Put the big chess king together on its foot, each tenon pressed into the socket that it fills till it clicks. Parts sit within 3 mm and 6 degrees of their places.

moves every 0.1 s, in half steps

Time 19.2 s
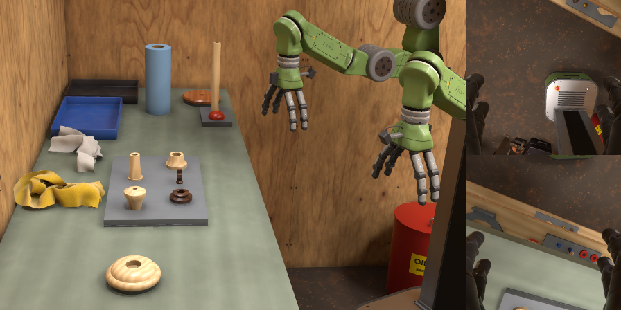C522 R541645679500600500548501412126t518426647i518574647m482574647r482426647e607610709 L601645575500600499452501588126t518574647i518426647m482426647r482574647e659609618

R503498501 L503498501
R503494501 L501494502
R503480501e497482499 L501480502e497482499
R501462502e497466499 L501462502e497466499
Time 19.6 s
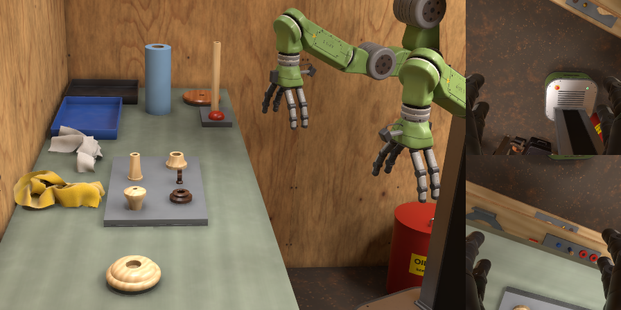C522 R541642679500600500548501412126t518426647i518574647m482574647r482426647e607608709 L601642575500600499452501588126t518574647i518426647m482426647r482574647e659608618

R501448502e497452499 L503448501e497454499
R503448501e497450499 L503448501e497452499
R503448501e497450499 L503448501e497452499
R503452501e497452499 L503452501e497454499
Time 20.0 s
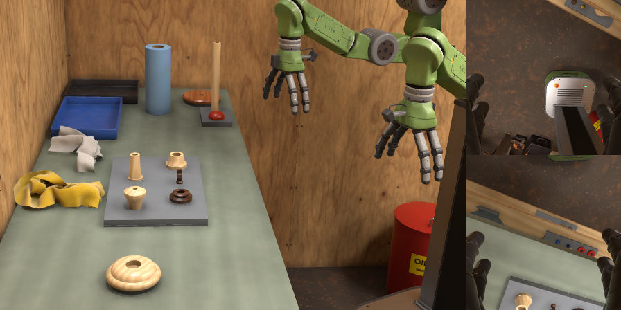C522 R541633679500600500548501412126t518426647i518574647m482574647r482426647e607598709 L601633575500600499452501588126t518574647i518426647m482426647r482574647e659598617

R501460502e497460499 L503460501e500458500
R503476501e499476498 L501476502e500470500
Le501488502
hold
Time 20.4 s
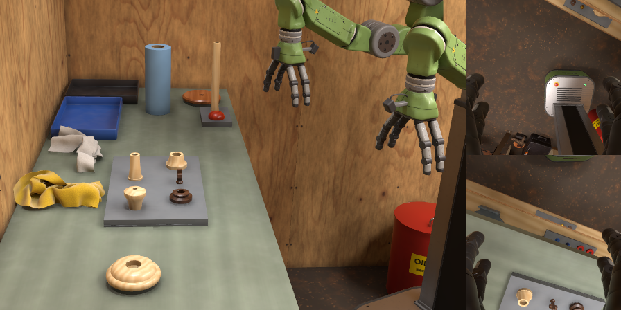C522 R541627679500600500548501412126t518426647i518574647m482574647r482426647e607592709 L601627575500600499452501588126t518574647i518426647m482426647r482574647e659591618

hold
hold
hold
B502501498
L503498501 B507504490
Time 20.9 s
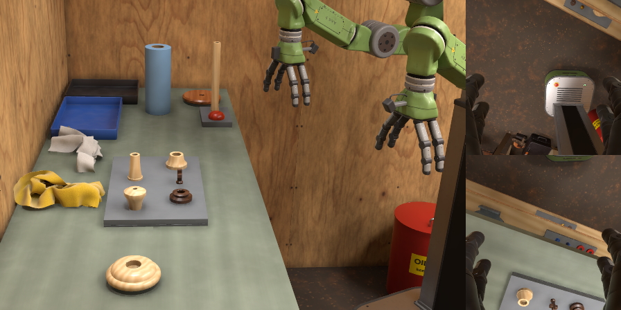C522 R541627679500600500548501412126t518426647i518574647m482574647r482426647e607592709 L600627575500600499452501588126t518574647i518426647m482426647r482574647e659591618

B515508479
B524512467
B533516457
B540520447
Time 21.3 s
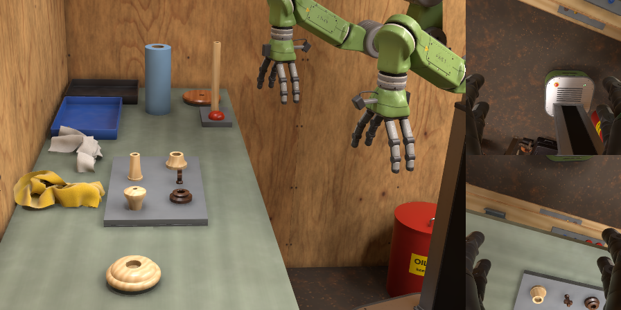C522 R536627683499600500540500409126t518426647i518574647m482574647r482426647e603592707 L586627574500600499460501591126t518574647i518426647m482426647r482574647e647591611

B546522439
B551524432
B555525427
B558526424
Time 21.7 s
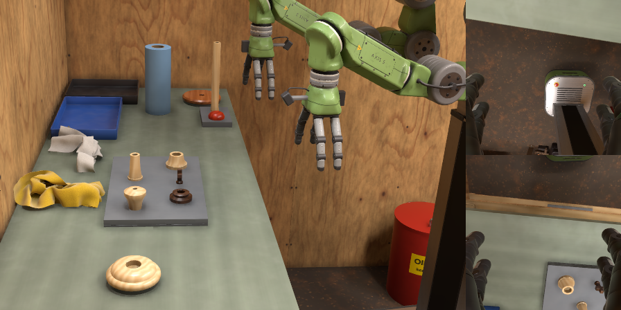C522 R521627693500600501520501402126t518426647i518574647m482574647r482426647e593592703 L546627576500600500480500598126t518574647i518426647m482426647r482574647e618591601

B559527422
B559527421
B558526423
B555525427
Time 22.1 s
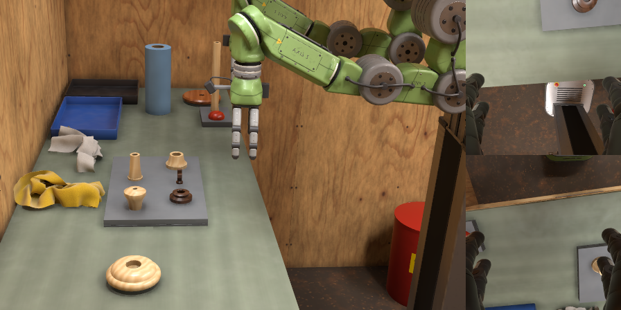C522 R508627707500600501498501400126t518426647i518574647m482574647r482426647e582592701 L507628588500600500503500600126t518574647i518426647m482426647r482574647e583591596

B550524433
B545522439
B539519448
R505498502 B532515458
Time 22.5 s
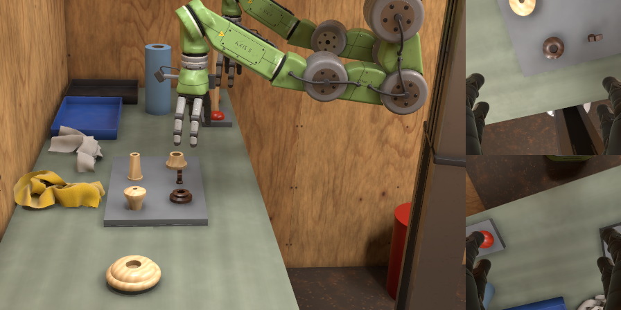C522 R501627720500600501481501402126t518426647i518574647m482574647r482426647e573592701 L480628602500600499519501598126t518574647i518426647m482426647r482574647e556591597

B524512468
B515508479
B507504490
hold
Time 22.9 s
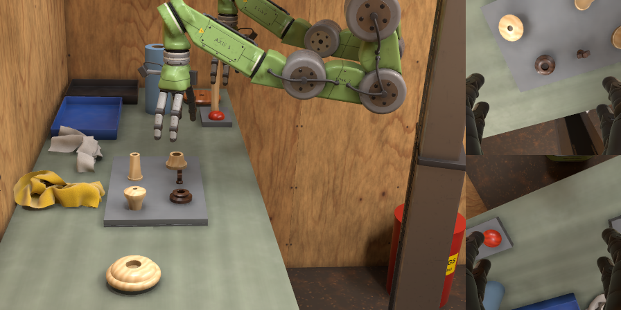C522 R499628724500600501476501403126t518426647i518574647m482574647r482426647e569592702 L472628608500600499524501597126t518574647i518426647m482426647r482574647e545591599

hold
hold
hold
hold
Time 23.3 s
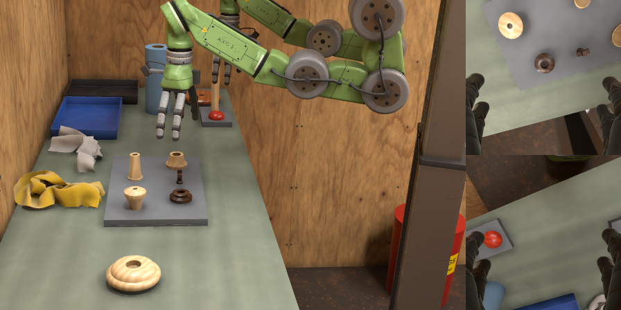C522 R500627724500600501476501403126t518426647i518574647m482574647r482426647e569592702 L473627608500600499524501597126t518574647i518426647m482426647r482574647e545591599

hold
hold
hold
hold
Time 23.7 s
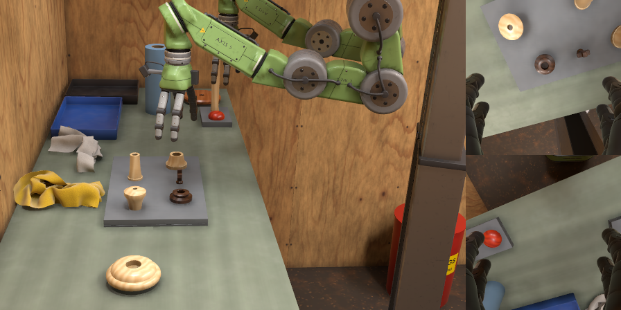C522 R500627724500600501476501403126t518426647i518574647m482574647r482426647e569592702 L473627607500600499524501597126t518574647i518426647m482426647r482574647e545591599

hold
L502500504t500495500i500505500m500505500r500495500
L500502509t500489500i500511500m500511500r500489500
L498502516t500488500i500512500m500512500r500488500
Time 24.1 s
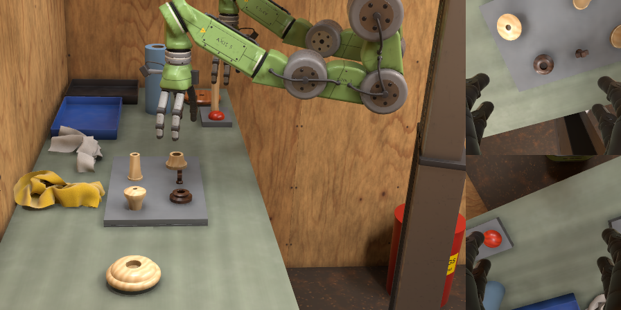C522 R500628724500600501476501403126t518426647i518574647m482574647r482426647e569592702 L473628609500600499524501597116t518566647i518434647m482434647r482566647e545591600

L499502522t500490500i500511500m500511500r500489500
L501504530t500493500i500511500m500511500r500489500
L499508538t500495500i500511500m500511500r500489500
L500510544t500495500i500511500m500511500r500489500e490512516
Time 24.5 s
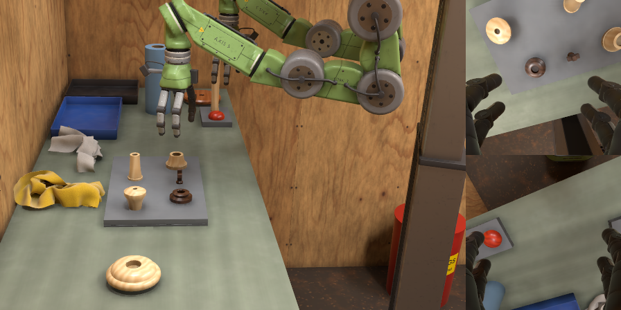C522 R500627724500600501476501403126t518426647i518574647m482574647r482426647e569592702 L472629615500600499524501597094t518557647i518447647m482447647r482553647e544592602

Re498498501 L499512551t500494500i500511500m500511500r500489500e489516518
L500516557t500493500i500511500m500511500r500489500e492510521
L499516562t500492500i500511500m500511500r500489500e493498523
L501518565t500491500i500505500m500505500r500495500e491500524
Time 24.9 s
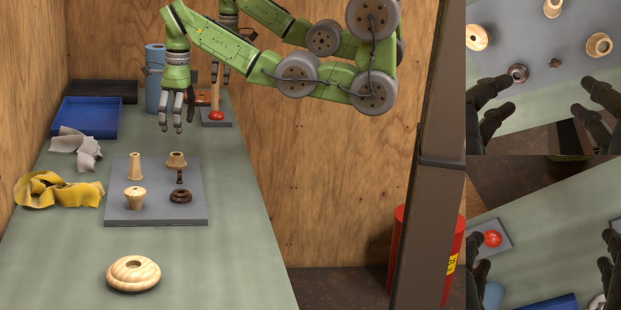C522 R500627724500600501476501403126t518426647i518574647m482574647r482426647e569592702 L471633628500600499524501597072t518548647i518460647m482460647r482540647e542593606

L499520566t500491500i500505500m500505500r500495500e489502525
L499526566t500491500i500504500m500504500r500497500e490502526
L499528566t500501500i500502500m500502500e488498527
L499528566t500495499i500512498m500512498r500488498e488496527
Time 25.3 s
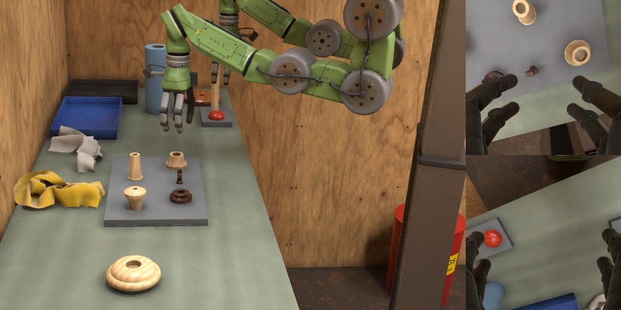C522 R500627725500600501476501403126t518426647i518574647m482574647r482426647e569592702 L471637640500600499524501597061t518540647i518463647m482463647r482537647e540593612

L498528564t500497500i500501500m500501500r500499500e488496527
L499532560t500493499i500508499m500508499r500492499e488500527
L498536554t500498500i500495501m500495501r500505501
L498540545
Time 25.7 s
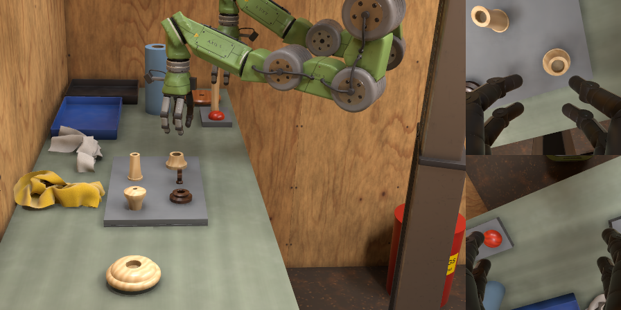C522 R500627725500600501476501403126t518426647i518574647m482574647r482426647e569592702 L470644653500600499524501597051t518535646i518469646m482469646r482531646e537593617

L499540536
L501540526i500498500m500498500r500502500
L502536519
L502532510
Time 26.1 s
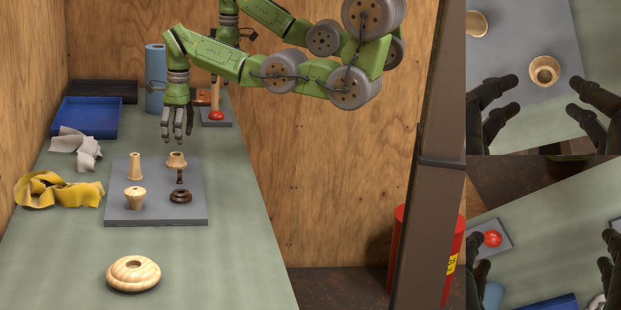C522 R500627725500600501476501403126t518426647i518574647m482574647r482426647e569592702 L469654660500600499524501597056t518536646i518464647m482464647r482536647e535596621

L502524504
L500518500
L502512499
hold
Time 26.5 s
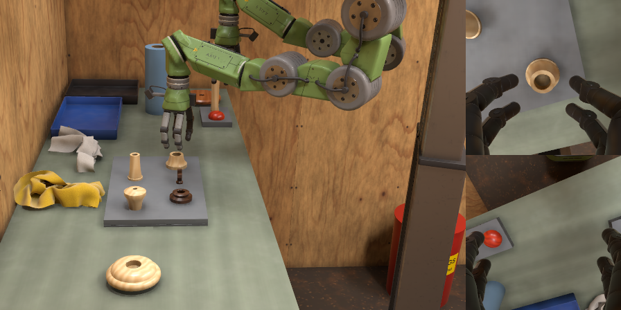C522 R500627725500600501476501403126t518426647i518574647m482574647r482426647e569592702 L469657660500600499524501597056t518536646i518464647m482464647r482536647e535597621

hold
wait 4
L503498497
hold
hold
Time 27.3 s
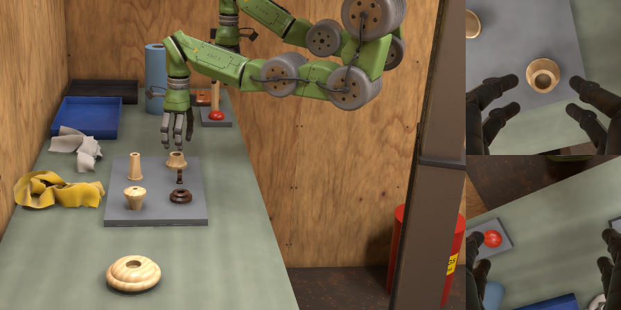C522 R500627725500600501476501403126t518426647i518574647m482574647r482426647e569592702 L469657660500600499524501597056t518536646i518464647m482464647r482536647e536598621

hold
L502500499
L501504497
L499512498
L499518498
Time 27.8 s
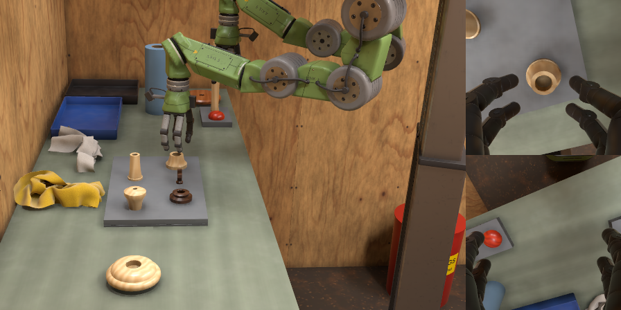C522 R500627725500600501476501403126t518426647i518574647m482574647r482426647e569592702 L469659660500600499524501597056t518536646i518464647m482464647r482536647e536598621

L500522500
L500526500
L500526500
L501526497
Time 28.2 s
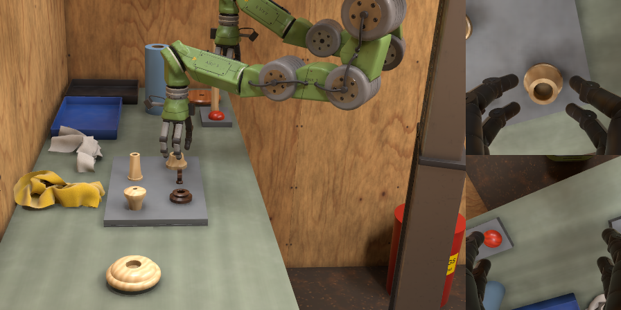C522 R500627725500600501476501403126t518426647i518574647m482574647r482426647e569592702 L469664660500600499524501597056t518536646i518464647m482464647r482536647e535600621

L502524499
L504522498
L504514498
L503510497
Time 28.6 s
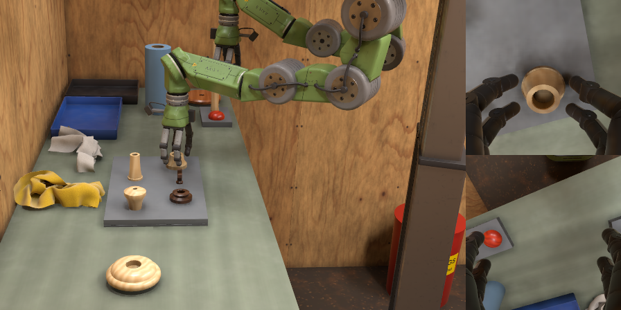C522 R500627725500600501476501403126t518426647i518574647m482574647r482426647e569592702 L469669660500600499524501597056t518536646i518464647m482464647r482536647e535602621

hold
hold
hold
L502498499t500495500i500505500m500505500r500495500
hold
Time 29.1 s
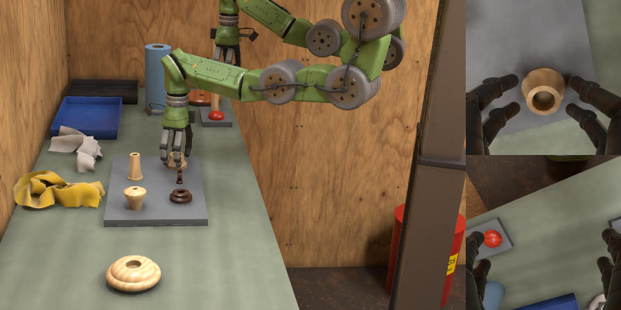C522 R500627725500600501476501403126t518426647i518574647m482574647r482426647e569592702 L469669660500600499524501597056t518536646i518464647m482464647r482536647e535602621

Lt500495500i500505500m500505500r500495500
Lt500495500i500505500m500505500r500495500
Lt500495500i500506500m500506500r500494500
Lt500495500i500506500m500506500r500494500
